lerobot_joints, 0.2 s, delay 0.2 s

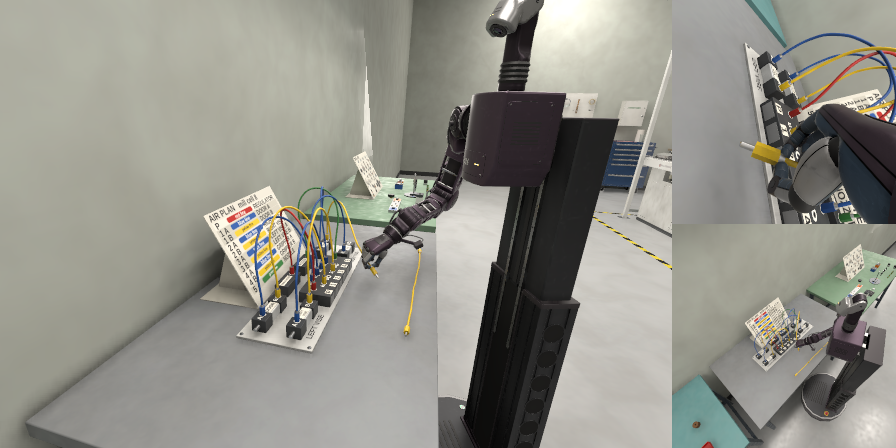R joints -7 34 -42 119 -14 -49 27, 363 -84 79, 31 -10 -95, 83 52 21, 0, tips 14 30 90, 16 45 91, 6 38 53, -8 36 47, -18 35 43. Torso joints 863. Base. Camera 534 862 541, -7 -95 -31, -100 6 2
{"j1.pos": -7.1, "j2.pos": 33.9, "j3.pos": -42.1, "j4.pos": 119.4, "j5.pos": -14.3, "j6.pos": -48.9, "j7.pos": 26.9, "grip.pos": 0, "thumb_x.pos": 14.1, "thumb_y.pos": 29.6, "thumb_z.pos": 90.0, "index_x.pos": 15.8, "index_y.pos": 44.7, "index_z.pos": 91.3, "middle_x.pos": 5.6, "middle_y.pos": 37.6, "middle_z.pos": 52.7, "ring_x.pos": -8.4, "ring_y.pos": 35.5, "ring_z.pos": 47.4, "little_x.pos": -18.2, "little_y.pos": 35.5, "little_z.pos": 43.1, "t1.pos": 863.3, "forward.pos": 0.0, "left.pos": 0.0, "turn_left.pos": 0.0}

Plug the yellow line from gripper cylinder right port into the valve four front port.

{"j1.pos": -4.6, "j2.pos": 42.3, "j3.pos": -44.3, "j4.pos": 118.8, "j5.pos": -17.5, "j6.pos": -41.1, "j7.pos": 19.9, "grip.pos": 0, "thumb_x.pos": 15.5, "thumb_y.pos": 41.3, "thumb_z.pos": 84.1, "index_x.pos": 18.4, "index_y.pos": 34.1, "index_z.pos": 84.5, "middle_x.pos": 5.5, "middle_y.pos": 37.6, "middle_z.pos": 52.6, "ring_x.pos": -8.8, "ring_y.pos": 34.9, "ring_z.pos": 48.2, "little_x.pos": -17.9, "little_y.pos": 35.5, "little_z.pos": 42.9, "t1.pos": 863.3, "forward.pos": -0.1, "left.pos": -0.1, "turn_left.pos": 0.0}
